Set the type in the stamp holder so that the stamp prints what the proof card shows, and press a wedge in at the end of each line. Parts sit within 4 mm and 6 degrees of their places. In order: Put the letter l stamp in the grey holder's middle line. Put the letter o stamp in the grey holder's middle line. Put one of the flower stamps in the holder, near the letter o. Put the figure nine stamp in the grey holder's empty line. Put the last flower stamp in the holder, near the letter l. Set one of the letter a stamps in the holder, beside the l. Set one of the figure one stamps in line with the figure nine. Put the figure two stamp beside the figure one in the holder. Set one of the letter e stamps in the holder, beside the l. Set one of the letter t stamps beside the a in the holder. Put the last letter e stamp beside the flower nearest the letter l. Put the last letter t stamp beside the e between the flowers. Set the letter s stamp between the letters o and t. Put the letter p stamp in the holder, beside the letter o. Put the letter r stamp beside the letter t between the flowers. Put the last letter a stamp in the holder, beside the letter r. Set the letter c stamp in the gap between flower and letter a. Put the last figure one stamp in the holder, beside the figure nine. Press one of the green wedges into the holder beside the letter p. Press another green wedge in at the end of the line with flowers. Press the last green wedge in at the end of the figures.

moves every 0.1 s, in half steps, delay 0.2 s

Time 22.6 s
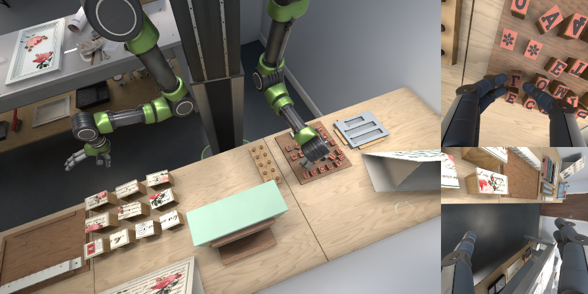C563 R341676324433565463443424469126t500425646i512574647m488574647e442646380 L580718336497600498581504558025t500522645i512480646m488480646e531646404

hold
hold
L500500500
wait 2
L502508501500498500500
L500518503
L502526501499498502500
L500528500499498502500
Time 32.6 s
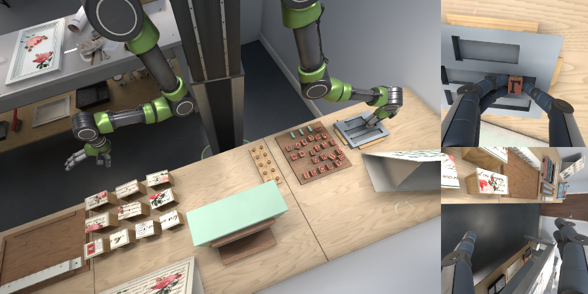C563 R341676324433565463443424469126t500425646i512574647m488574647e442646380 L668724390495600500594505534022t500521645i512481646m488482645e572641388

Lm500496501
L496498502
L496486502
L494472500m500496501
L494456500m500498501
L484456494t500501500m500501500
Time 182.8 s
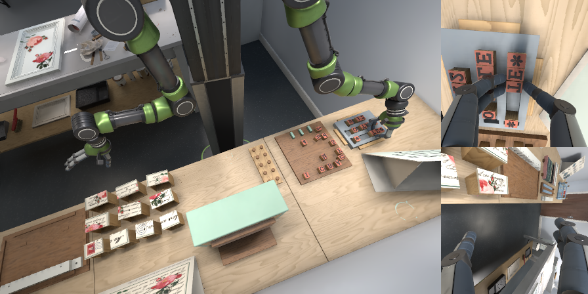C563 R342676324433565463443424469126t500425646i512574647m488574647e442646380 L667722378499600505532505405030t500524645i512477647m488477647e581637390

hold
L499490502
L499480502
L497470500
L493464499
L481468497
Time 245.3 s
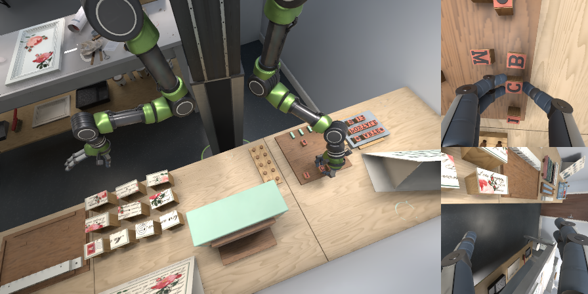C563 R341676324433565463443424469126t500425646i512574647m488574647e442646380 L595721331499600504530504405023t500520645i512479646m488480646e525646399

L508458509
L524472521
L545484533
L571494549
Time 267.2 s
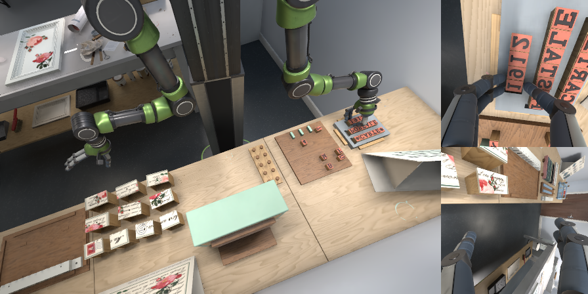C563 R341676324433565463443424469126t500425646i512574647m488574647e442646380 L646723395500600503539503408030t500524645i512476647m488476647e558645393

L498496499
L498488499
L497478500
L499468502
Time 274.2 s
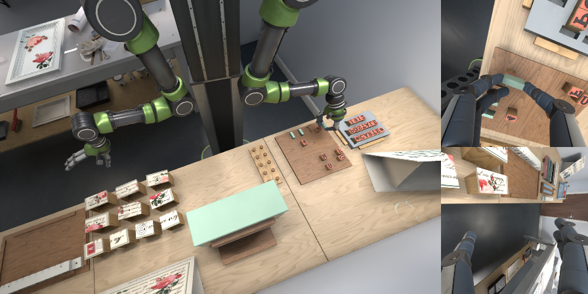C563 R341676324433565463443424469126t500425646i512574647m488574647e442646380 L611714384498600504557505418024t500522645i512475647m488485644e520646388

L602508476500498497500
L582514483
L557520488
L535520496
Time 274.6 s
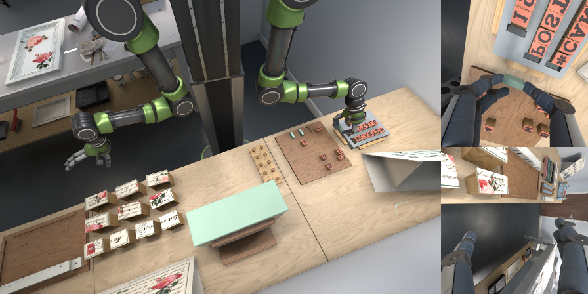C563 R341676324433565463443424469126t500425646i512574647m488574647e442646380 L628715379498600504558504419024t500522645i512475647m488485644e536648389

L517518499
L507512501
L502508501
hold
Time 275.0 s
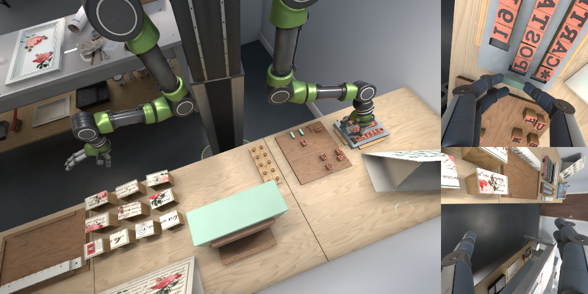C563 R341676324433565463443424469126t500425646i512574647m488574647e442646380 L634719378499600504559504419024t500522645i512475647m488485644e540648389

hold
hold
hold
hold
L499498502
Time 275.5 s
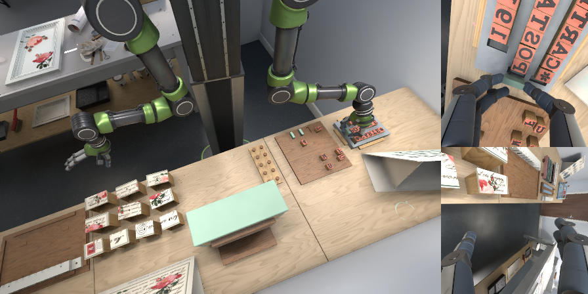C563 R341676324433565463443424469126t500425646i512574647m488574647e442646380 L635719378499600504559504419024t500522645i512475647m488485644e540648389

L497498500
hold
hold
L499498502
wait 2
L502500501
L507500501496498499500
L512500502494498498500
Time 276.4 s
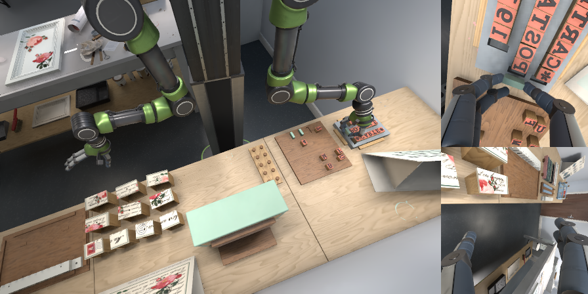C563 R341676324433565463443424469126t500425646i512574647m488574647e442646380 L634719378499600504559504419024t500522645i512475647m488485644e540648389

L513502506490498497500
L511504509488500495500
L508504509485500496500
L506504508488500495500
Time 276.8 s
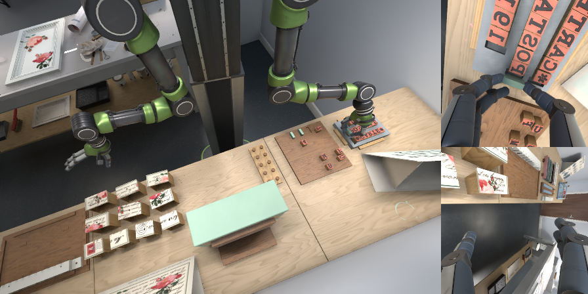C563 R341676324433565463443424469126t500425646i512574647m488574647e442646380 L636720378500600499559499420024t500522645i512475647m488485644e541648390

L505506507
L502506504496500499500
L500506503
L499504502498500499500
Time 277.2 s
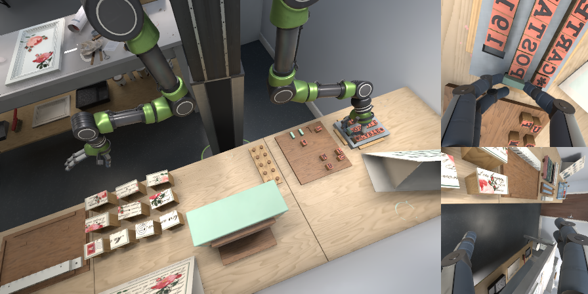C563 R341676324433565463443424469126t500425646i512574647m488574647e442646380 L637721379502600494559494420024t500522645i512475647m488485644e542648390

L497502503
L497502503
L498500506
L499502504
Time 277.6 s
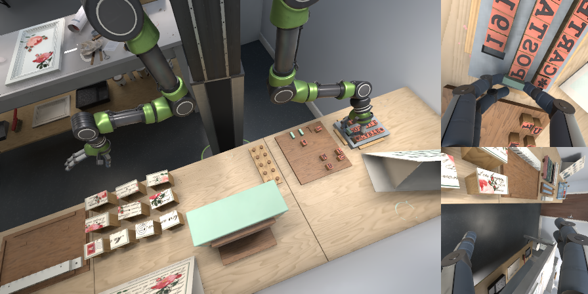C563 R341676324433565463443424469126t500425646i512574647m488574647e442646380 L637721379503600493559493420024t500522645i512475647m488485644e542648390

L499504502502500501500
L500506500506500502500
L500508497510500503500
L500508497510500503500
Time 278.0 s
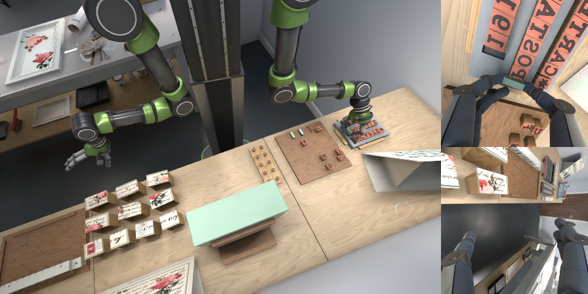C563 R341676324433565463443424469126t500425646i512574647m488574647e442646380 L637722380502600494559494420024t500522645i512476646m488485644e542648390

hold
hold
hold
hold
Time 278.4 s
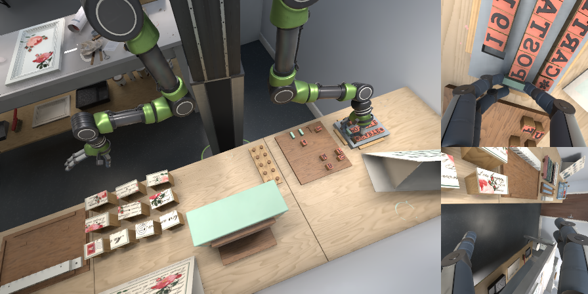C563 R341676324433565463443424469126t500425646i512574647m488574647e442646380 L637723379501600499559499420024t500522645i512476646m488485644e543648390

hold
L502502501
L502504501t500495499i500508498
Lt500498500i500503499
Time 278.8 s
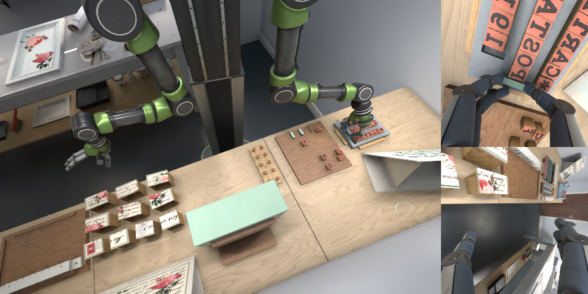C563 R341676324433565463443424469126t500425646i512574647m488574647e442646380 L637723379501600499559499420024t500522645i512476646m488485644e543648390

Lt500501500i500499500m500499500
Lt500502500i500498500m500498500
Lt500503500i500497500m500496500
Lt500503500
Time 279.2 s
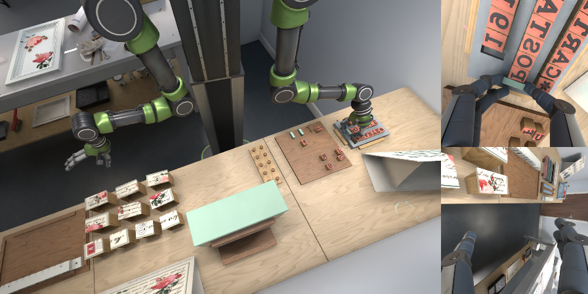C563 R341676324433565463443424469126t500425646i512574647m488574647e442646380 L637723379501600499559499419027t500523645i512474647m488484644e543648390

Lt500503500i500499500
Lt500503500i500502500
Lt500503500
Lt500503500
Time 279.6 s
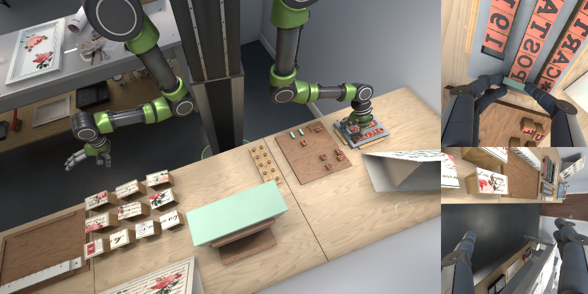C563 R341676324433565463443424469126t500425646i512574647m488574647e442646380 L637723379501600499559499420030t500525645i512473647m488481645e543648390

Lt500504501
hold
hold
L500496500t500504501
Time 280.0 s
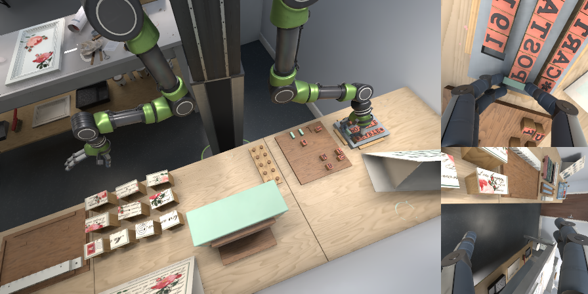C563 R341676324433565463443424469126t500425646i512574647m488574647e442646380 L637723379501600499559499420030t500525645i512474647m488481645e543648390

L500490500
L500484497502498501500
L500480497502496501500
L497482497503490503500
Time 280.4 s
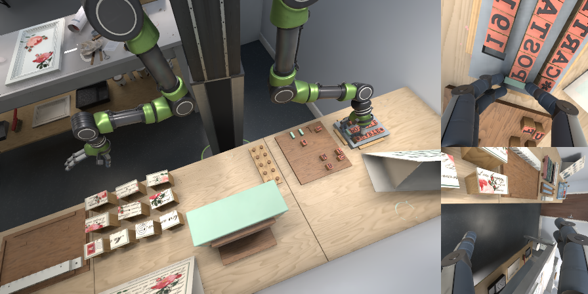C563 R341676324433565463443424469126t500425646i512574647m488574647e442646380 L637722379501600499560499420032t500527645i512474647m488481645e543648390

L497484497505484504500t500498500i500504500m500500502
L495490496506478505500t500496500i500505500
L495496496506476505500t500495500i500505500m500501502
L495500496505480504500t500495500i500505500m500504501
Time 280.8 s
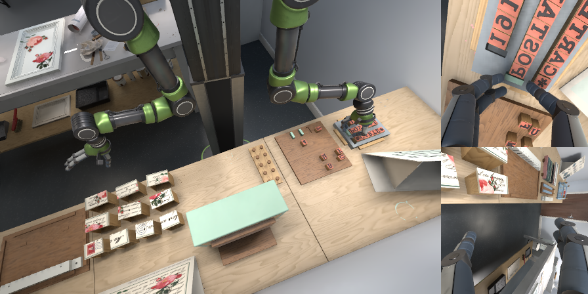C563 R341676324433565463443424469126t500425646i512574647m488574647e442646380 L637719379499600501565502424030t500527645i512477647m488480646e542648389

L496502499503486503500t500495500i500505500m500505500
L497502500502492501500t500495500i500505500m500506500
L499500502t500495500i500505500m500506500
Lt500495500i500505500m500505500
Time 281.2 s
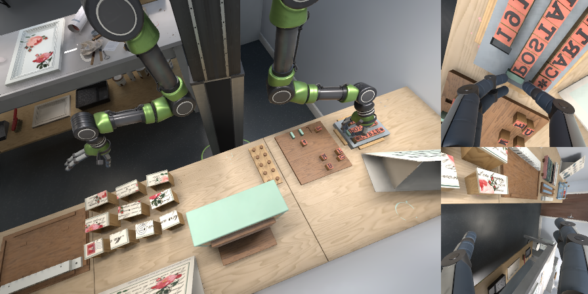C563 R341676324433565463443424469126t500425646i512574647m488574647e442646380 L636720378497600503572504431019t500520645i512482647m488485647e541648389

Lt500495500i500505500m500506500
Lt500495500i500505500m500506500
Lt500495500i500505500m500506500
Lt500495500i500505500
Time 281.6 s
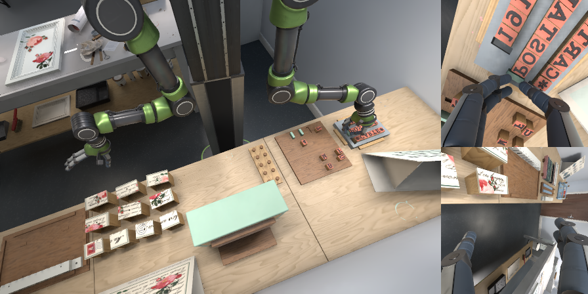C563 R341676324433565463443424469126t500425646i512574647m488574647e442646380 L636720378496600503572505431006t500514645i512489647m488492647e541648389

Lt500495500i500505500
L499500502t500495500i500505500
L499502502t500497500i500501500
L499504502t500494498i500505498m500505498
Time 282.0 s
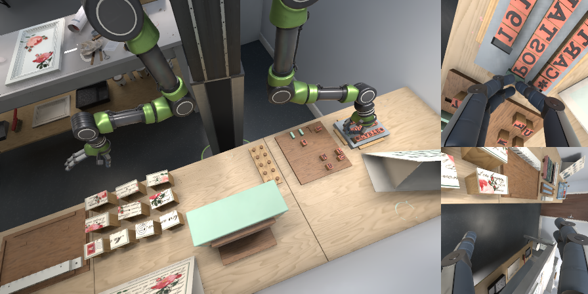C563 R341676324433565463443424469126t500425646i512574647m488574647e442646380 L636720378497600503572505431000t500508645i512494647m488495647e541648389

L499506502t500486492i500511494m500512494
Lt500479487i500518491m500518490
L499504502t500479486i500518490m500518489
L499504502i500516491m500517490
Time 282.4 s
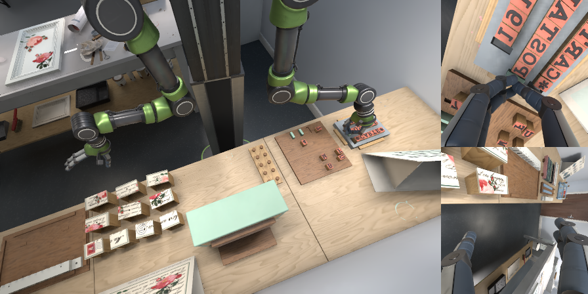C563 R341676324433565463443424469126t500425646i512574647m488574647e442646380 L636720378496600503572505431000t500503643i512498645m488499645e541648389

L500504503t500482489m500516491
L500504503
Li500515492
L500504503
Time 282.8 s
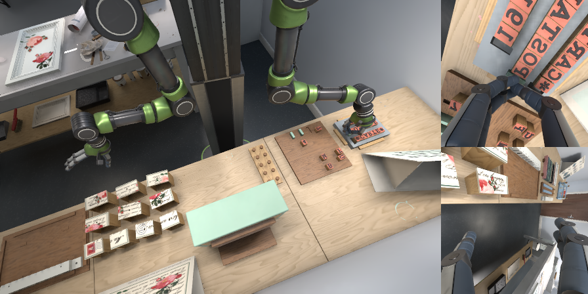C563 R341676324433565463443424469126t500425646i512574647m488574647e442646380 L636721378496600503572505431000t500502642i512499644m488500645e541648389

hold
L500500500
hold
hold
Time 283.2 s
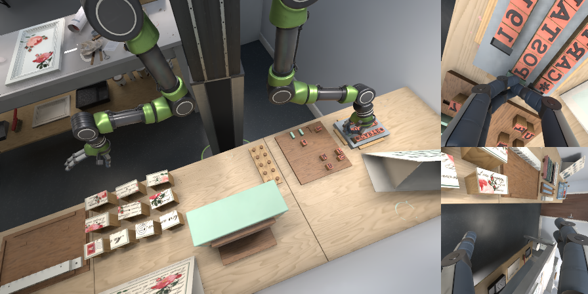C563 R341676324433565463443424469126t500425646i512574647m488574647e442646380 L636721378497600503572505431000t500502642i512500644m488500645e541648389

hold
hold
L499500502
hold
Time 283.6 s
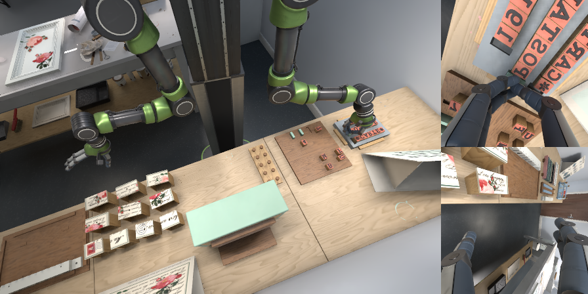C563 R341676324433565463443424469126t500425646i512574647m488574647e442646380 L636721378497600503572505431000t500502642i512499644m488500645e541648389

L499504502
L499508502498500499500
L499512502
hold
L500512500500500500500
L500514500
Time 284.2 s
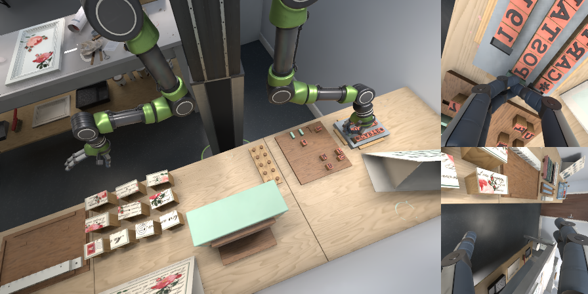C563 R341676324433565463443424469126t500425646i512574647m488574647e442646380 L636721378497600503573504431000t500502642i512500644m488500645e541648389

hold
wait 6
L502498501
L499494502
L496482502
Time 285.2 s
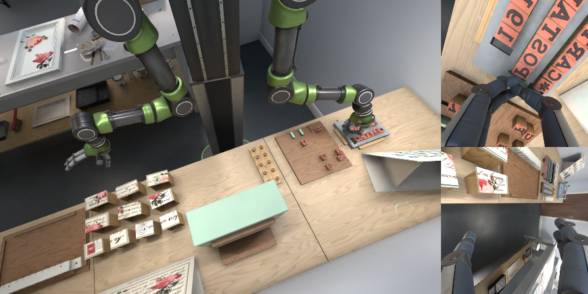C563 R341676324433565463443424469126t500425646i512574647m488574647e442646380 L636721378498600503573503431000t500502642i512500644m488500645e541648389

L485472503i500514493
L461472506500504500500t500493495i500504496m500505496
L435480508500506500500t500513502i500486501m500486501
L404492511500510500500t500523504i500478502m500475502
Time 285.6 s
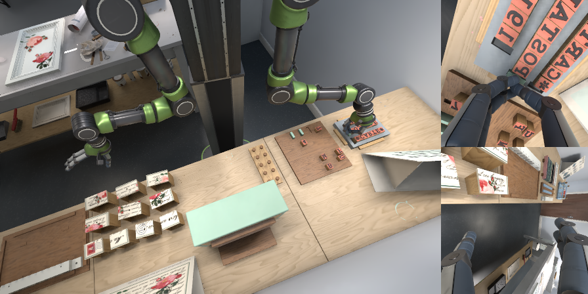C563 R342676324433564463443424469126t500425646i512574647m488574647e442647380 L635719379497600503572504431000t500502642i512499644m488500645e538648389

L385500513500512500500m500478502
L371502514500514503500t500518502i500482502m500482501
L366502513500516503500
L360502510500516503500t500506500
